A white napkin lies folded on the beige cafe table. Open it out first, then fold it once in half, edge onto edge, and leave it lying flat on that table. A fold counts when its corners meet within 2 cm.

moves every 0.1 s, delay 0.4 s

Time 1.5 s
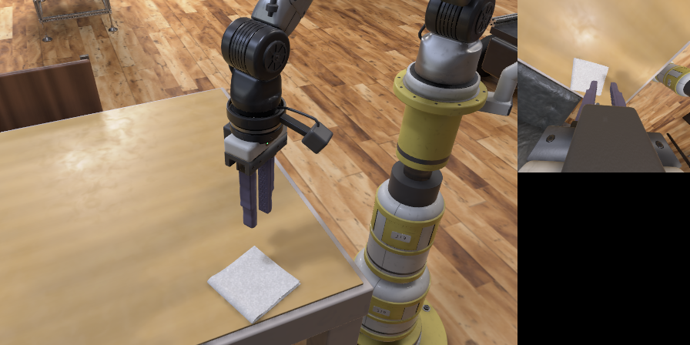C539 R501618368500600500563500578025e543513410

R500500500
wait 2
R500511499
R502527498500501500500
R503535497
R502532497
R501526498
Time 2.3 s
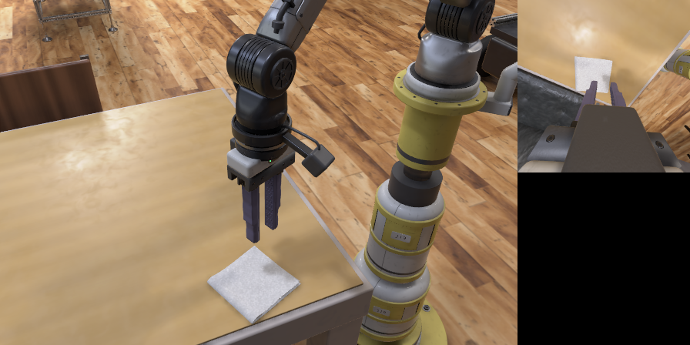C539 R502620364500600500571500570025e543516407

R500519499
R500511499
hold
hold
R500502503500499500500
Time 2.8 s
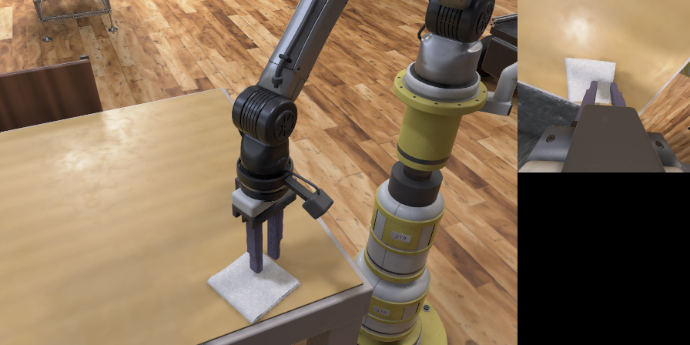C539 R503637363500600500572500570025e539525402

R497502512500493500500
R494502523500486500500
R494502528500482500500
R494502529500481500500
R493502529501481500500
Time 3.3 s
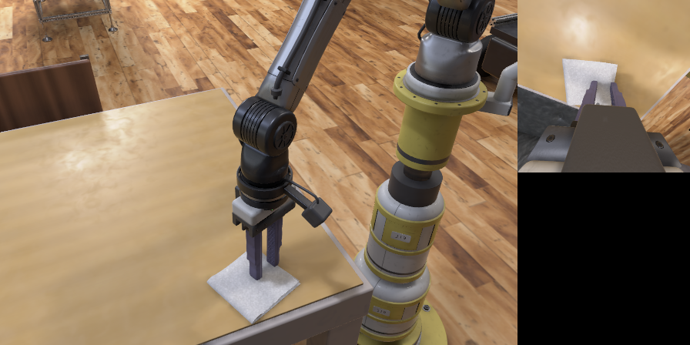C539 R502638363500600500570500571025e539525402

R493502529501482500500
R493502529500482500500
R493502529500481500500
R494502529501481500500
R494502528501481500500
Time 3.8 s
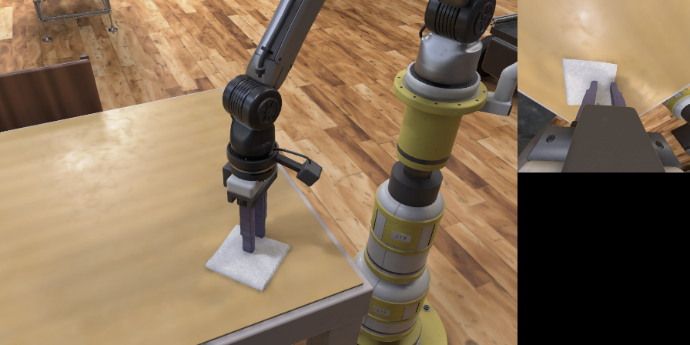C539 R498638379500600500540500592025e536521411

R493502529501481499500
R493502529501482499500
R494502529500482500500
R494502528500481500500
R493502528501481500500
